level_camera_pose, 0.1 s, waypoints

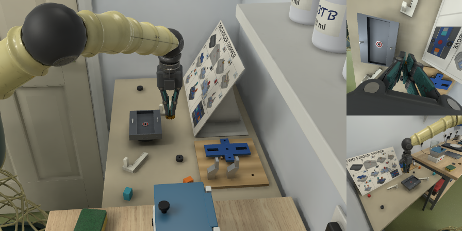R -13 704 1063, 0 100 0, 100 0 -2, 7. Camera 774, 0 57 82, 100 0 0
R497676516500600500600500498007

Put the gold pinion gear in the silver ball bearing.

R485678519500600500600500496000
